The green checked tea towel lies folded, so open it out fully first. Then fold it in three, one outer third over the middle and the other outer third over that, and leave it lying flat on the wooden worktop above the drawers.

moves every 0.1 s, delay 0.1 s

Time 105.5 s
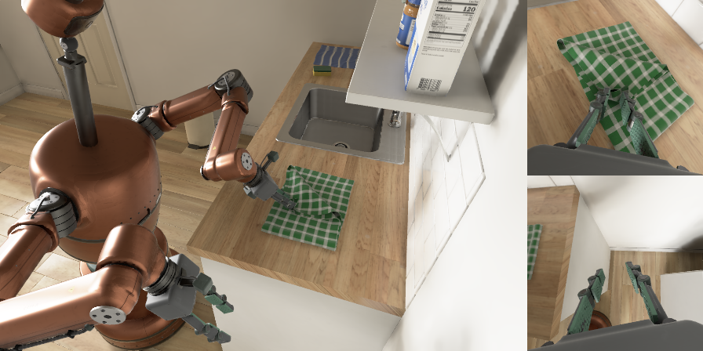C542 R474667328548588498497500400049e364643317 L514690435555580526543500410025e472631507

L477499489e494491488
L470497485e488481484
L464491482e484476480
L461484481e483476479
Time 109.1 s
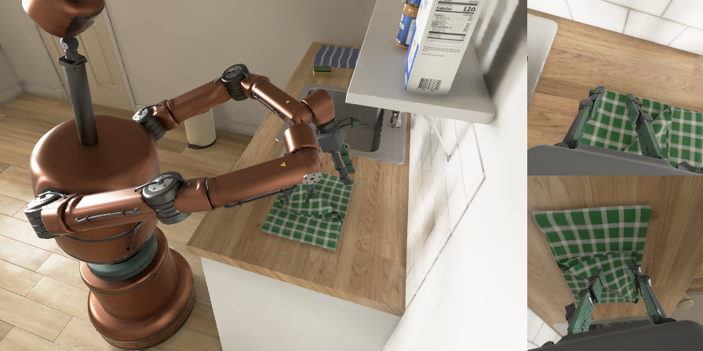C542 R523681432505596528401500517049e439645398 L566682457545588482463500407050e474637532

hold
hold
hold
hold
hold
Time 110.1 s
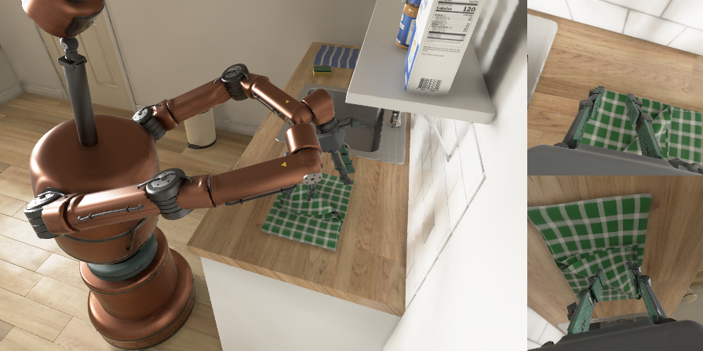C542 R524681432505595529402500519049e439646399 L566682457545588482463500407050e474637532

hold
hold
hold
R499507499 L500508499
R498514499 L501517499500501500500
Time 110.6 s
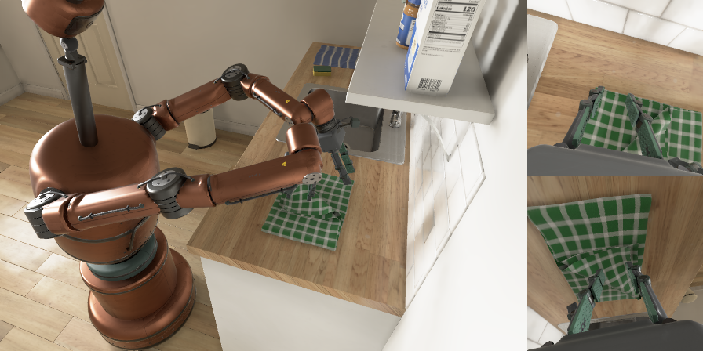C542 R524681432505595529402500519049e439646399 L566682457545588482463500407050e474637532

R498521498 L502524499
R499521498 L503524499
R499515499 L502517499
R499508500500500499500
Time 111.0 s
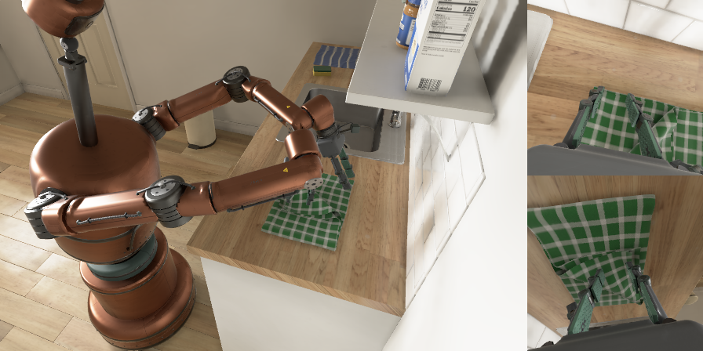C542 R523687432505596529402500519049e439648392 L567689457544588482462500408050e476640533

hold
R499501500
hold
hold
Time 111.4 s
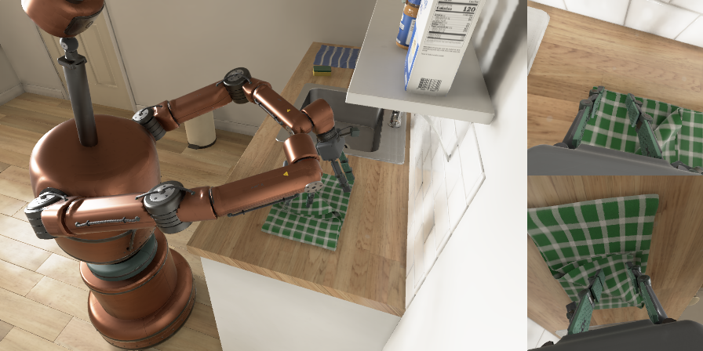C542 R523688432506596529402501519049e439649390 L567690456544588482462500408050e476641533

hold
R499501500500500501500 L499501500
R499503500 L499503500
R499505500 L500505500
R500506500 L500506501
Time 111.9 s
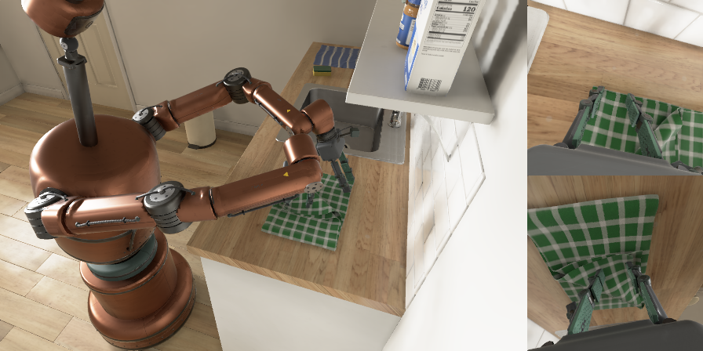C542 R523689432505596529402500519049e439649391 L567691456544588481462500408050e476641533

R500506500 L500506500
R500506500 L499505500
R499506500 L499505500
R499506500 L499506500
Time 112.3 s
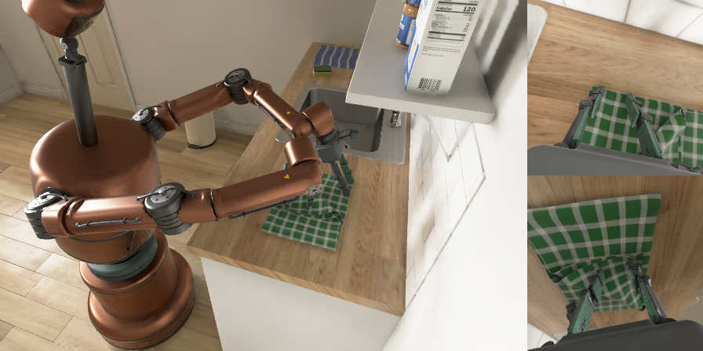C542 R523691432505596529402500519049e439650390 L567693456544588481462500408050e476642533

R499506499 L499506500
R500505499 L499507500
R500506500 L500509500501500501500e500500498
R500498500 L500500500500500501500e500499498
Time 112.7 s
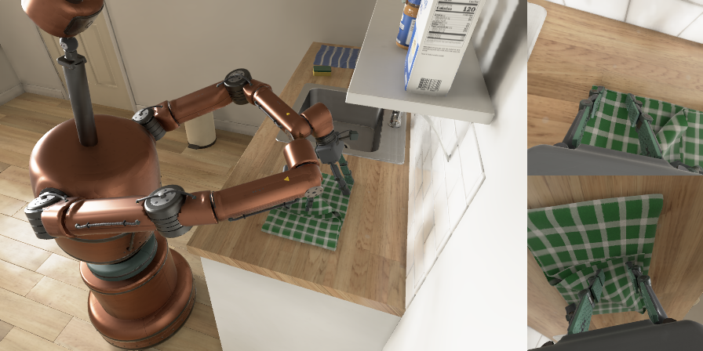C542 R523692432505596529402500519049e439651389 L567693456545587481462500408050e476642534

Le500499498
hold
hold
hold
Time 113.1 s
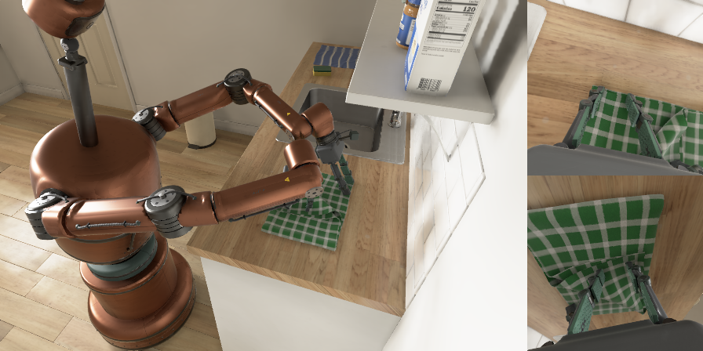C542 R523692432505596529402500519049e439651389 L567693456544588481462500408050e476642533

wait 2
R500501500
R500503500
R500505500
R499506500
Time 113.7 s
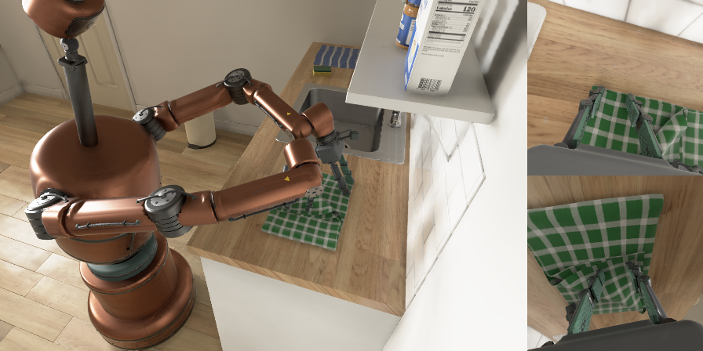C542 R523692432505596529402500519049e439651389 L567693456544588481462500408050e476642533

R499506500
R500507500
R500500500 L500500500
hold
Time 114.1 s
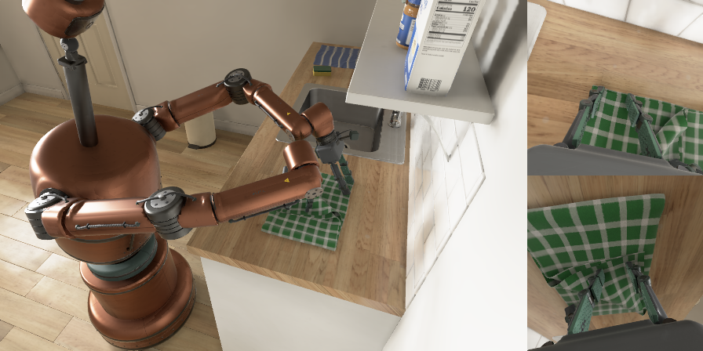C542 R523693432505596529402500519049e439652388 L567693456544588481462500408050e476642533

hold
hold
hold
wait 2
R500500501500500500490 L499499500500500500490
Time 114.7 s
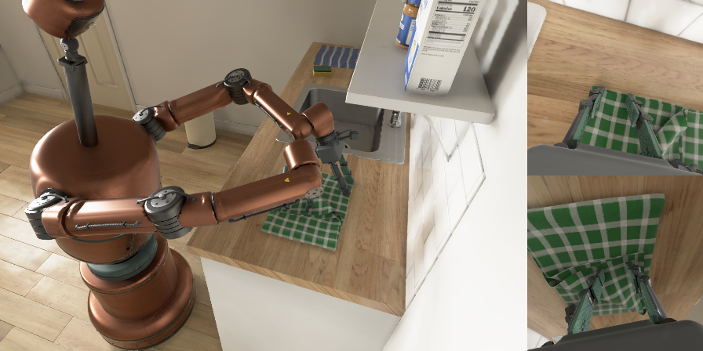C542 R523693432505596529402500519049e439651388 L567693456544588482462500408050e476642533

R500500502500500500490 L498499501500500500490
R500499502500500500490 L498499501500500500490
R500500501500500500490 L498499500500500500490
R500500500500500499490 L499499500500500500490
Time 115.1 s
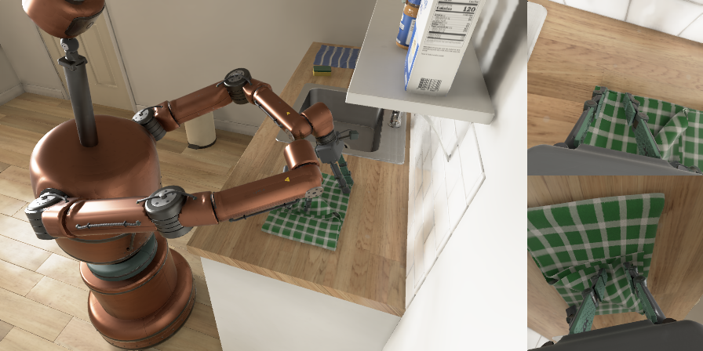C542 R523693432505596529402500519035e439651389 L567693457544588482462500408036e476642534

R500500500500500499490 L499500499500500500490
R500500500500500500490 L500500500500500500490
R500500500500500500490 L500500500500500500490
R499500500500500500490 L500499500500500500490
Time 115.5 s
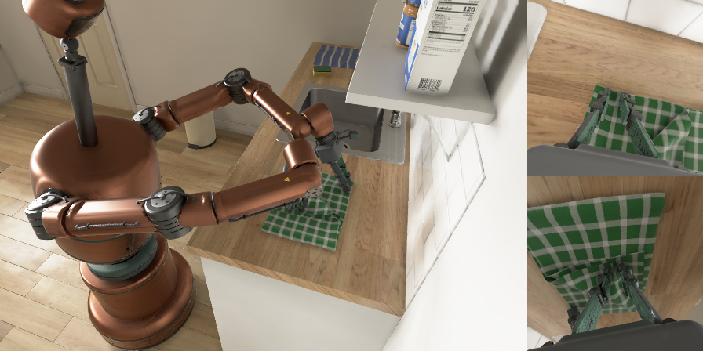C542 R523693432505596529402500519016e439651389 L567693457544588482462500408016e476642534

R499499500500500500492 L499499500500500500492
R499499500500500500494 L499499499500500500488
hold
R500499500500500500495
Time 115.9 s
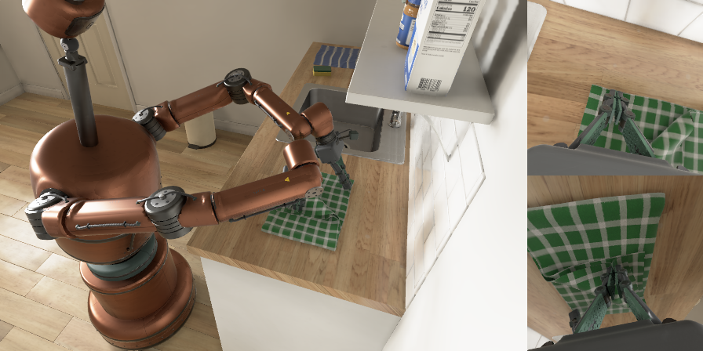C542 R523693432505596529402500519003e439651389 L567693456544588482462500408000e476642534

hold
hold
R499500500
hold
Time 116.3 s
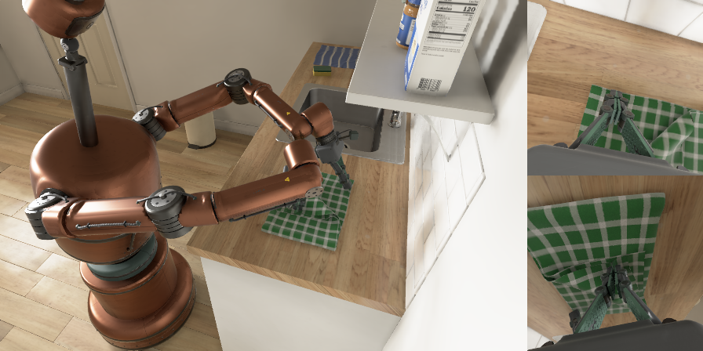C542 R523693432505596529402500519002e439651389 L567693456544588482462500408000e476642534

hold
hold
L500499500500500500540
L501499500500500500540
L501499500500500500540
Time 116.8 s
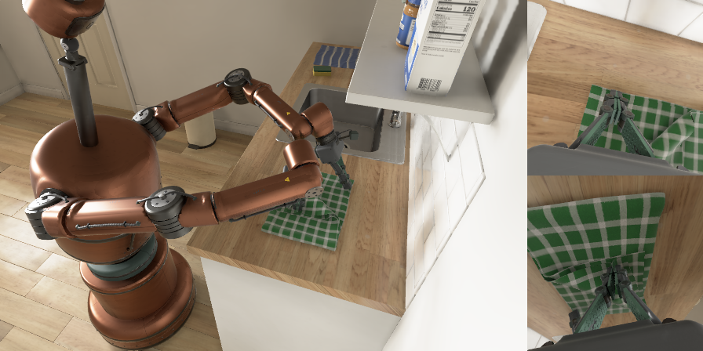C542 R523693432505596529402500519002e439651389 L567693456544588482462500408000e476642533

L501500500500500500540
L500500500500500500539
hold
hold
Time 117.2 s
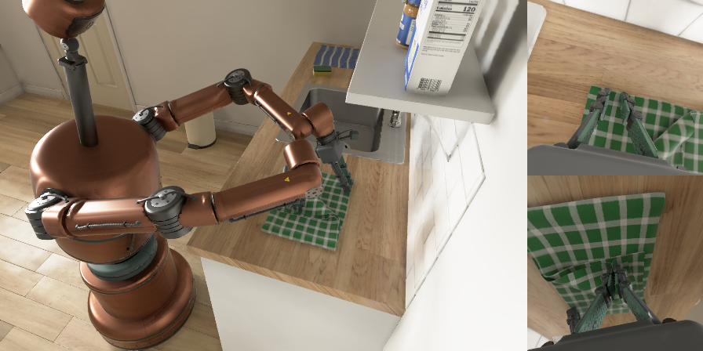C542 R523693432505596529402500519002e439651389 L567693456544588482462500408032e476642533

L499499500500500500490
L499500500500500500490
L498500501500500500490
L498500501500500500490
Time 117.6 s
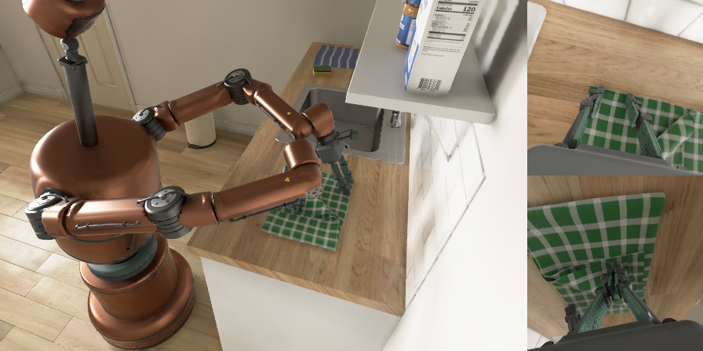C542 R523693432505596529402500519002e439651389 L567693456544588482462500408042e476642533

L499500501500500500490
L499500500500500500490
L499500500500500500490
L499500500500500500490
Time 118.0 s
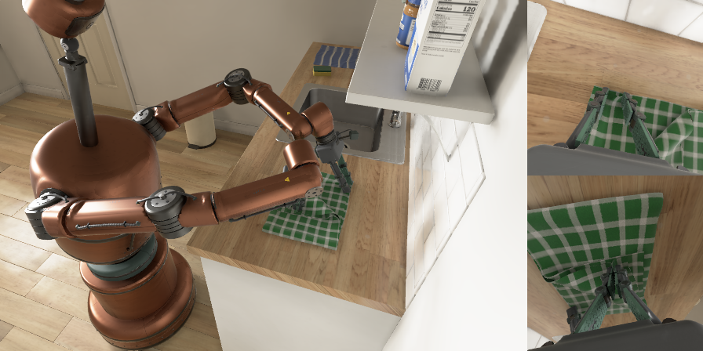C542 R523693432505596529402500519002e439651389 L567693457544588481462500408028e476642534

L499500500500500500490
L500500500500500500490
L500500500500500500492
L500500500500500500494
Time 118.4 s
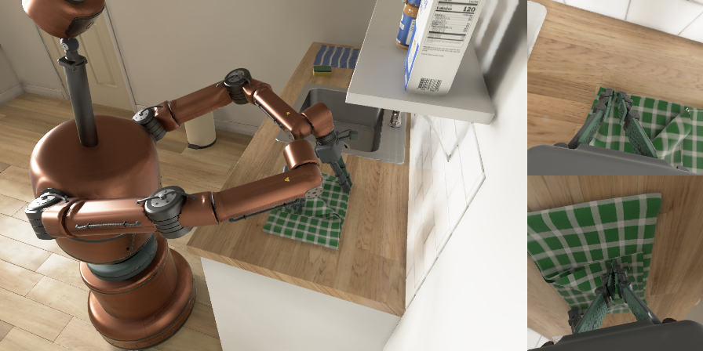C542 R523693432505596529402500519002e439651389 L567693457544588481462500408010e476642534

hold
hold
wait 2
R499490496502498500500 L498490500
R497480492504495499500 L497480500500500499500
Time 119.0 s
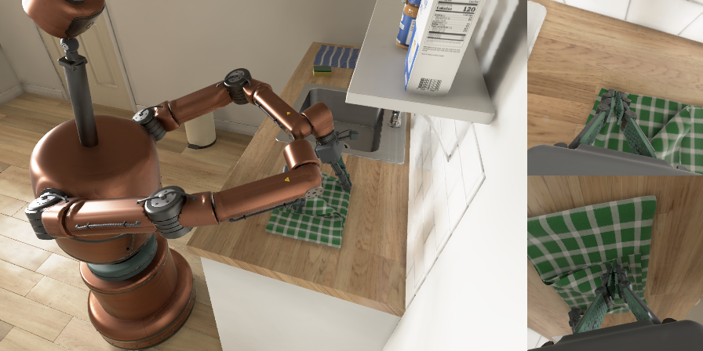C542 R523693432505596529402500518002e439651389 L567693457544588481462500408006e476642534

R496467486506492499500 L496466501
R494459483507490499500 L494458501
R494460483507490499500 L494459501e493482497
R495467486506491499500 L495466501
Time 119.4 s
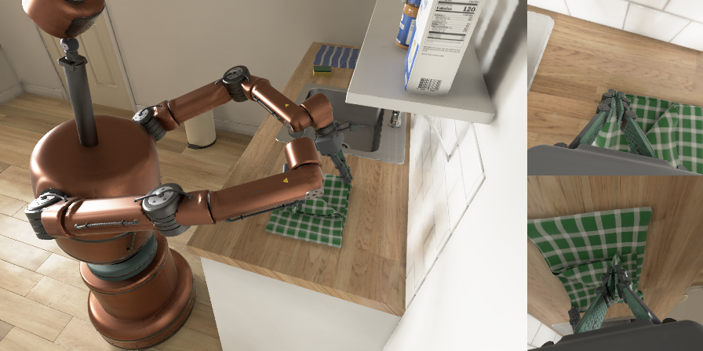C542 R522682427504593536400500510002e438648390 L565683457545587481462500408006e475638534

R496479491 L497477501
R498488495
hold
R499498500500499500500
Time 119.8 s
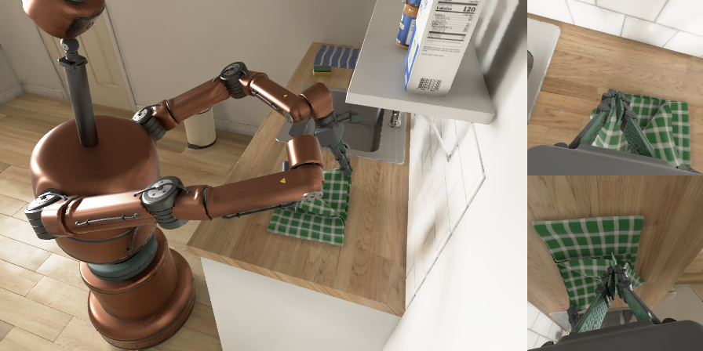C542 R521677425502592539400501505002e438646392 L565677457545588481462500408006e474635533

hold
hold
hold
hold
R498493492497495497500 L500501501
